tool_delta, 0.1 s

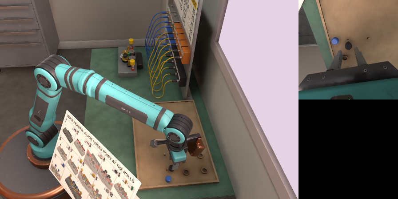R 117 946 575, 0 100 0, -24 0 97, 38. Base. Camera 1018, 1 71 70, 100 -2 0

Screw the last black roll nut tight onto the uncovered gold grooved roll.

R500500504 B500500500
